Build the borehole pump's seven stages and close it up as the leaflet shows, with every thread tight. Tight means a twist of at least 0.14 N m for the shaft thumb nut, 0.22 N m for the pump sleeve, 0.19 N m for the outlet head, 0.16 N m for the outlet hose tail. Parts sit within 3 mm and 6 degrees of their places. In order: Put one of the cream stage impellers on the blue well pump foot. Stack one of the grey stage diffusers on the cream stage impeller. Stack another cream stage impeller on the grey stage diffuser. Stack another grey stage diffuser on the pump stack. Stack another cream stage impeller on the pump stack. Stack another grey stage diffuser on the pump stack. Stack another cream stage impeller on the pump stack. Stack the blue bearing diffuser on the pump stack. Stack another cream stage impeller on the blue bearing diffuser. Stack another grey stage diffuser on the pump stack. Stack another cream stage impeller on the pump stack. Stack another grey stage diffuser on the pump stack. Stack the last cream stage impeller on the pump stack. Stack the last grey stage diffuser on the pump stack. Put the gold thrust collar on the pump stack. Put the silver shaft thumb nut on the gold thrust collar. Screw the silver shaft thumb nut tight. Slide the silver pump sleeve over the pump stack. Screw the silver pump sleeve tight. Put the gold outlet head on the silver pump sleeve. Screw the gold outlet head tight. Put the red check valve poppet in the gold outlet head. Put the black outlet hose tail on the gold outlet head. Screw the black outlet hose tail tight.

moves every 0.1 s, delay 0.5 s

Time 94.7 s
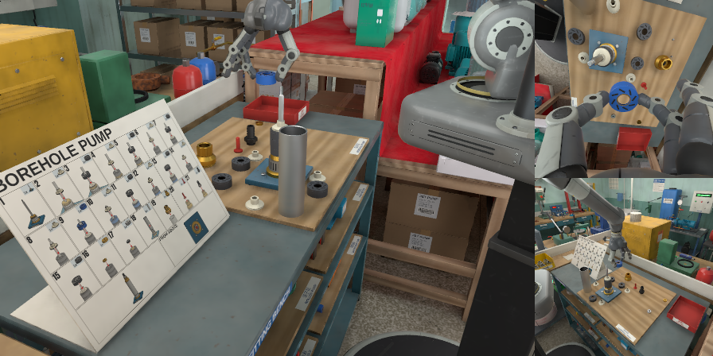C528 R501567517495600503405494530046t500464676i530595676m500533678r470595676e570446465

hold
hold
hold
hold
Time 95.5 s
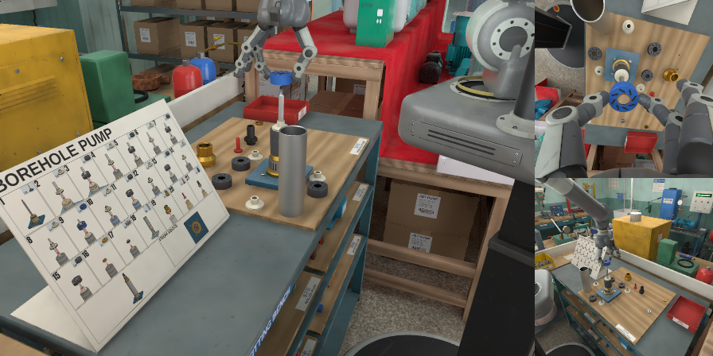C528 R508563503496600502405495530046t500464676i530595676m500533678r470595676e581441459

R501504500
R501510500501500500500
R501520500
R500530500
R500537500
R501540500
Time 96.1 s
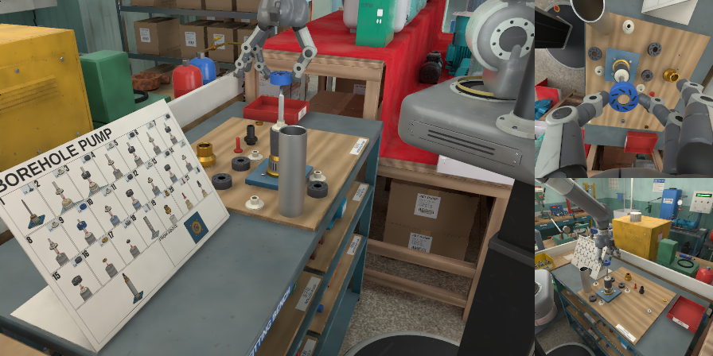C528 R508563503496600502405495530046t500464676i530595676m500533678r470595676e581441459

R501536500
R501529500
R501520500
R500513500e490504501
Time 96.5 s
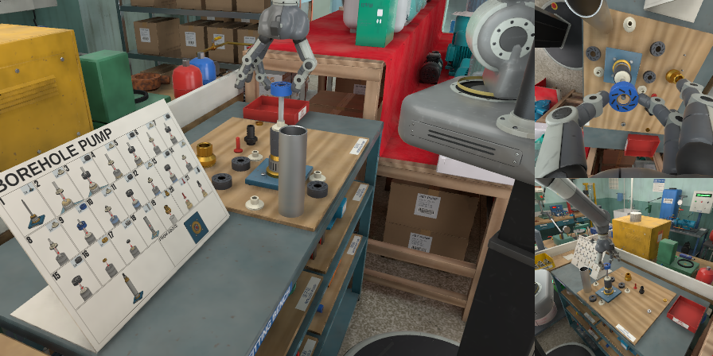C528 R508572503496600503405495530046t500464676i530595676m500533678r470595676e576443460

R500510500e492504500
R500508500e495503501
R500505500
hold
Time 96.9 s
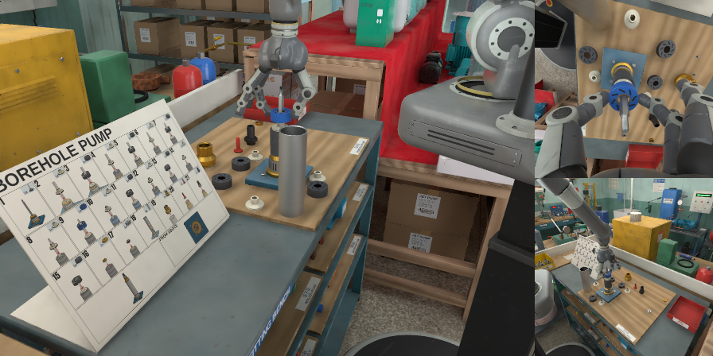C528 R508588503496600503405496530046t500464676i530595676m500533678r470595676e566447464

R500502500
hold
Rt500507499m500489498
Rt500502499m500496499
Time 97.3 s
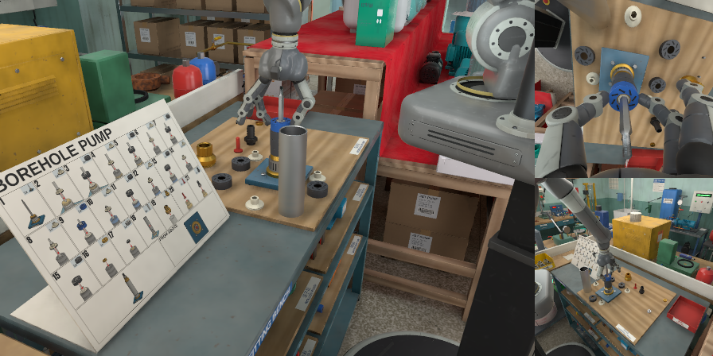C528 R508593503496600503405495530046t500464676i530595676m500533678r470595676e563449465

Rt500499500m500501500
Rt500498500m500502500
R500501501t500497500m500503500
R502497509t500496500m500504500
R503494519t500496500i500509496m500504500r500509496
R498499531i500518490r500518490
R490509539t500504500i500528482m500496500r500528481
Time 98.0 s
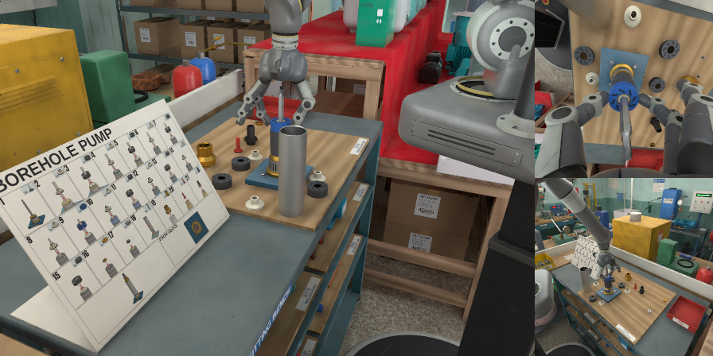C528 R508593503496600503405495530048t500463675i530595676m500534678r470595676e563449465

R481521538500501501500t500503500i500520486r500520486
R475531533i500512490m500498500r500513490
R473536529t500504500m500495500
R474539526t500508500i500503497
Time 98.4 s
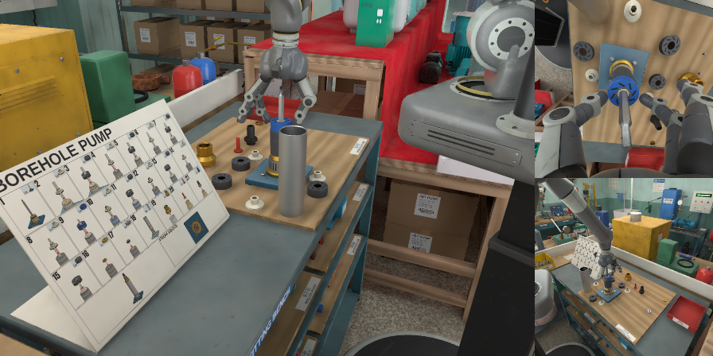C528 R509593505496600503405495530054t500460675i530595676m500537678r470595676e563449466

R478538521t500509500m500495500
R483534515501500502500t500504500m500495500
R491525509t500504500m500496500
R497516503t500502500i500503497m500496499r500499501
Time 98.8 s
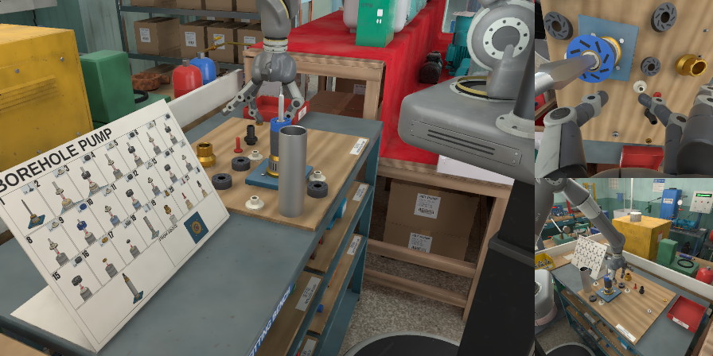C528 R502601523495600502405495531051t500461675i530622660m500535678r470623658e553458477

R499507500m500498500
R499502500t500502499i500503497m500496499r500498501
Rt500499500i500504496m500501500r500500499
Rt500503499i500503497m500496499r500499501
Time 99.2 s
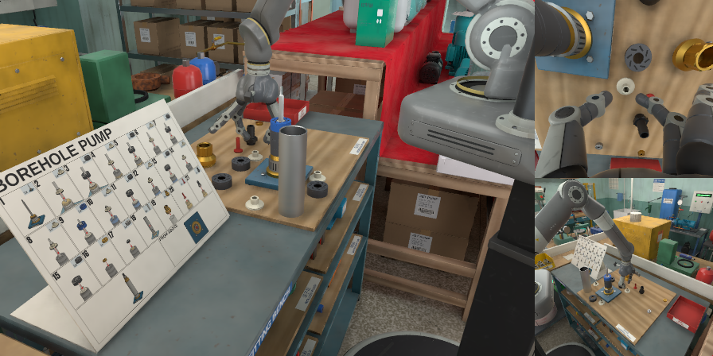C528 R492617533495600502405495531038t500469675i530621660m500530678r470625657e541473487

Rt500506499i500499500m500491498r500496504
Rt500509498i500496503m500487496r500492506
Rt500498501i500503497m500504501r500502498
Rm500509503
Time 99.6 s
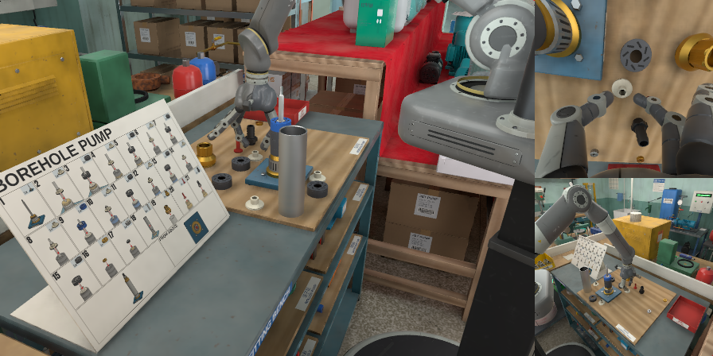C528 R491622534494600503405494531032t500471675i530620661m500526677r470624658e540476489

Ri500508493
R501503500i500507494
R501507500
R501510500
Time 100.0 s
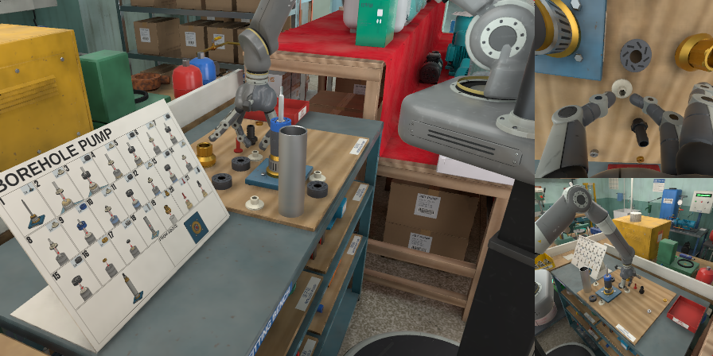C528 R491622534494600503405493531019t500476674i530615665m500518675r470619661e540476489

R501511500i500505496
R500509500
R500505500i500505496
R501502500i500505495
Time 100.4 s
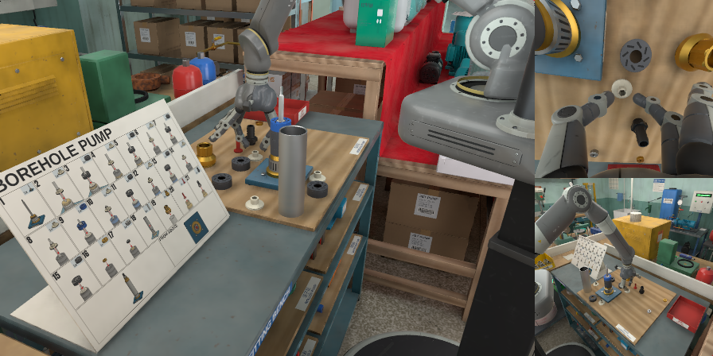C528 R491622534494600503405493531031t500472675i530616665m500526678r470625657e539477489

R501501500
Ri500504496
Ri500503497
Ri500503497
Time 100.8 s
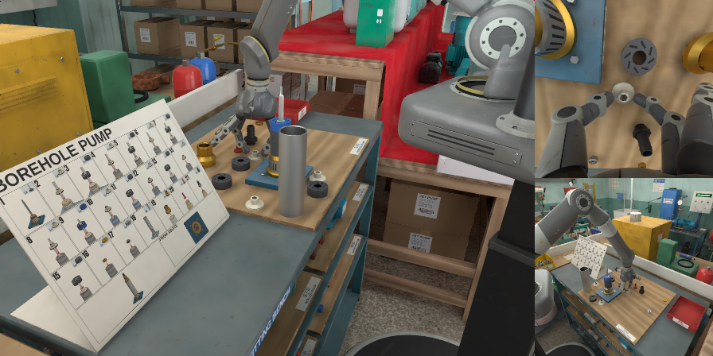C528 R491627534494600503405493531032t500471676i530619662m500526678r470625657e538479491

hold
Ri500503497
Ri500503497
Rt500503500i500506494m500496500
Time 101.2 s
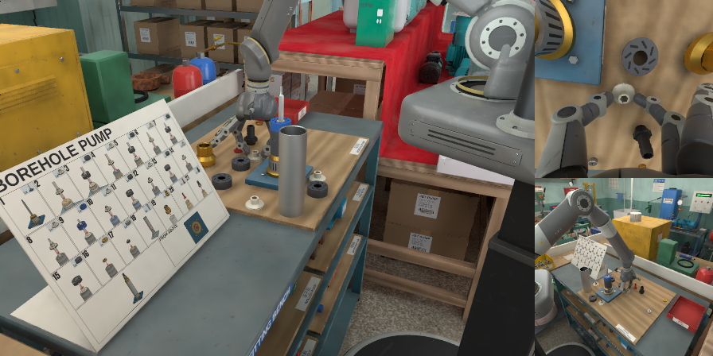C528 R492627534494600503405493531032t500471676i530620661m500526678r470625657e538480491

Rt500504500m500495500
R500500500500499500500t500504500m500495500
Rt500504500m500495500
Rt500504500m500495500
Rt500504500m500495500
Rt500504500m500501500
Rt500501500m500497499
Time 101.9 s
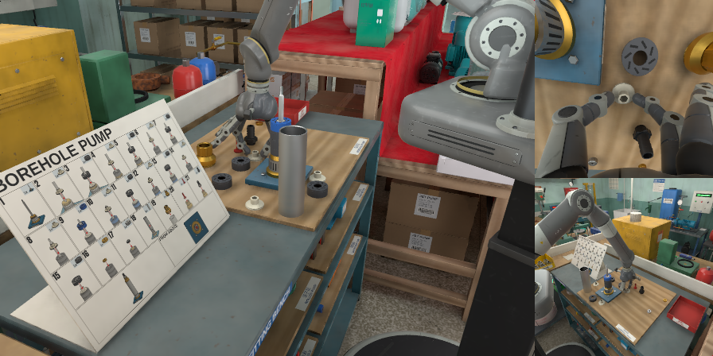C528 R492627534494600503405493531029t500472676i530618663m500525678r470625657e538480491

Rt500503499i500504496m500493497r500497502
Rt500503499i500501499m500491497r500493506
Ri500499500r500493506
Ri500499501r500494505
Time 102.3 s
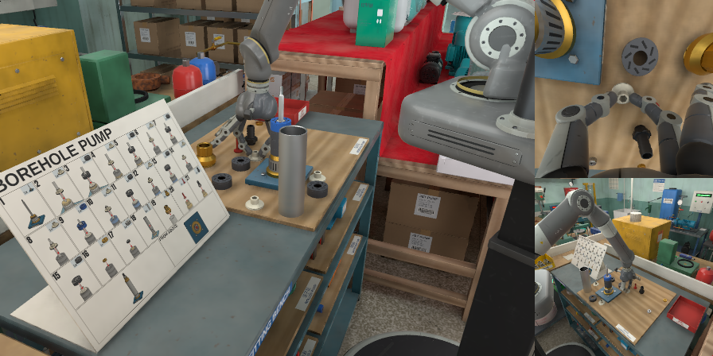C528 R491627534494600503405493530018t500477676i530619662m500519679r470625657e538480491

Rt500505498i500499500m500492498r500492506
R500499500t500506498i500499500m500491497r500492506
R500491500i500497502m500490497r500492505
R500480500i500492505m500491497r500492505
R501464498i500492505m500492497r500492505e511478486
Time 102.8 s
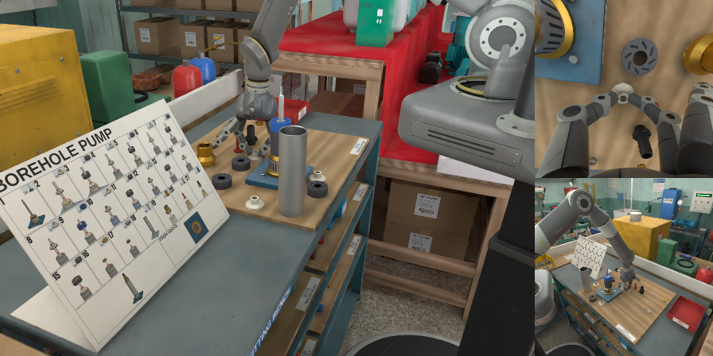C528 R491627534494600503405493530016t500478676i530615665m500517677r470618662e538480491

R503451496i500492505r500492505e516471481
R505447491499502500500t500505498i500492505r500492504
R507447488499504499500i500493504
R509449484500506499500
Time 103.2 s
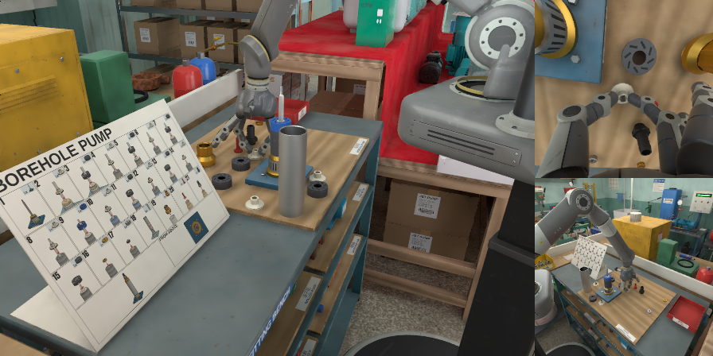C528 R491624534494600503405493530015t500478676i530613667m500516678r470609669e539479491

R511450480500508499500m500493498r500498501
R513451477499508499500
R513452476499508499500i500499500
R513454475500509499500
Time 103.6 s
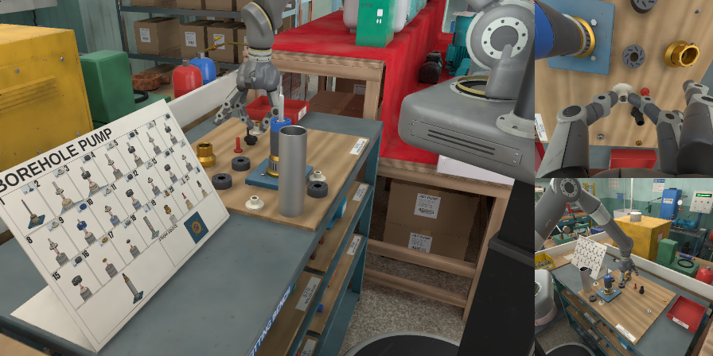C528 R493604531493600503406493532015t500478676i530602673m500516678r470599675e546466483

R513455474500510499500
R514460474499508499500i500499500r500501499
R514468475499506499500
R513484477499505499500
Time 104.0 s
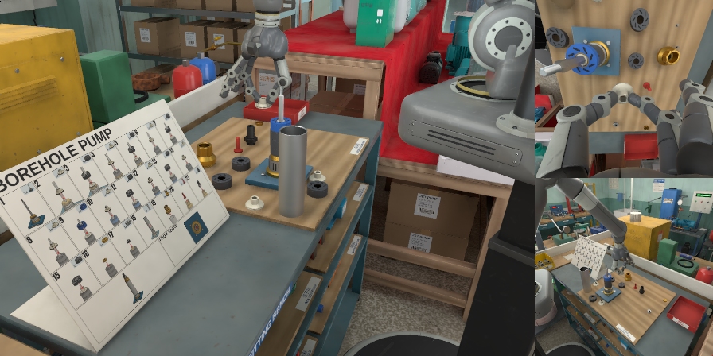C528 R497584523494600504409493541015t500478676i530599675m500516678r470596676e559453471

R511498479499504499500
R507507486
R504510494
R502507498500500499500
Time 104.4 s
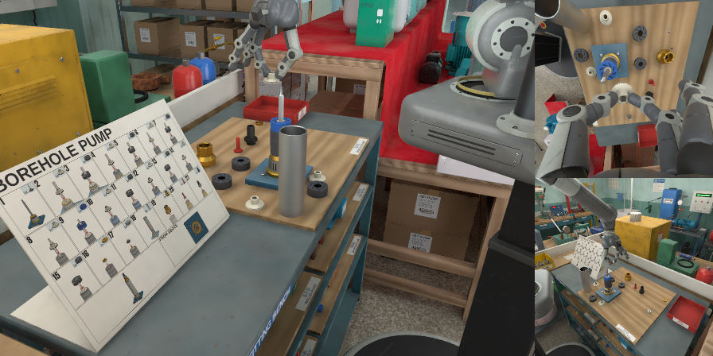C528 R504563511494600505416492554015t500478675i530597675m500516678r470596675e575443461

hold
hold
hold
hold
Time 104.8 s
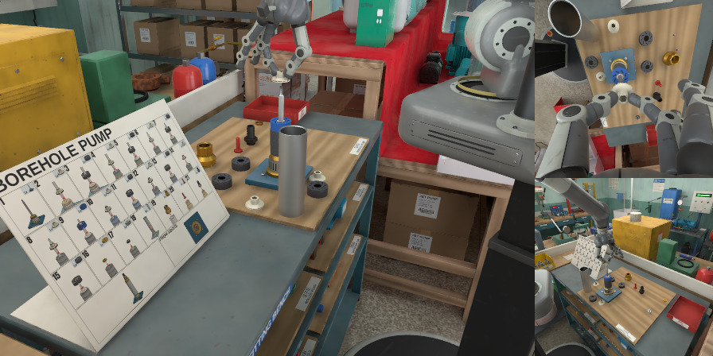C528 R508562503494600504419493558015t500478675i530597675m500516678r470597675e583440457

hold
hold
hold
hold
R500505500500500501500
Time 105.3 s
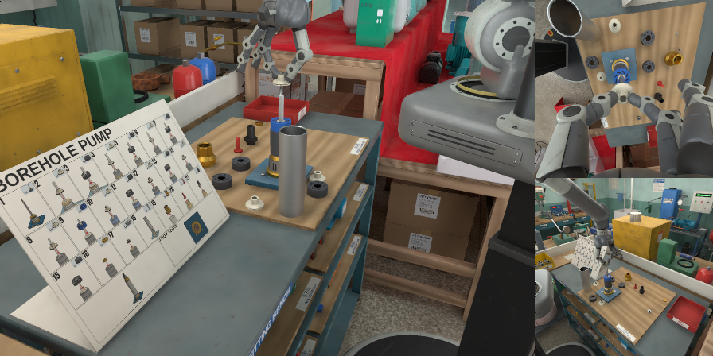C528 R509563503495600504419493558015t500478675i530597675m500516678r470597675e582441457

R499511500501500502500
R499515500
R500517499
R501519500
R501520500
R500525500
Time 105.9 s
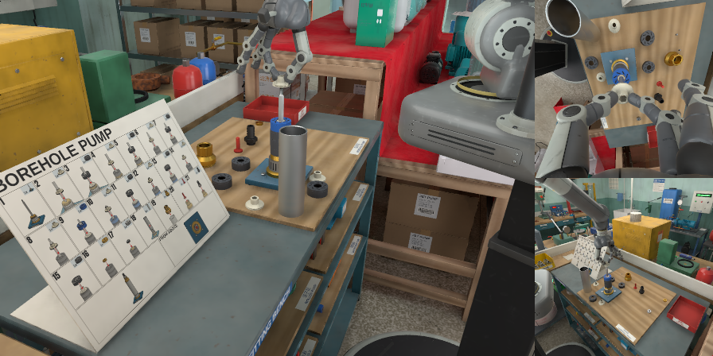C528 R509565503494600505419493558015t500478675i530597675m500516678r470597675e582441457

R500528500
R500524501
R500516500
R500511500
